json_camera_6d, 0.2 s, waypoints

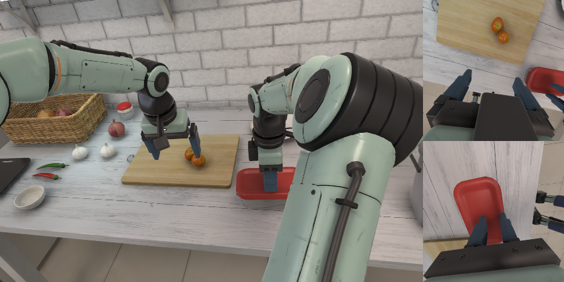R 141 96 694, 14 79 60, -10 61 -79, 30. L -85 26 710, 15 65 74, 99 -5 -16, 94. Camera 594, -14 -79 -59
{"right": {"position": [0.141, 0.096, 0.694], "rotation": [0.986, -0.050, -0.160, -0.096, 0.611, -0.786], "gripper": 0.030}, "left": {"position": [-0.085, 0.026, 0.710], "rotation": [0.067, -0.758, 0.648, 0.986, -0.049, -0.159], "gripper": 0.094}}

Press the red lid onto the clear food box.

{"right": {"position": [0.141, 0.115, 0.688], "rotation": [0.986, -0.049, -0.160, -0.097, 0.610, -0.786], "gripper": 0.030}, "left": {"position": [-0.085, 0.027, 0.711], "rotation": [0.067, -0.758, 0.648, 0.986, -0.049, -0.159], "gripper": 0.094}}
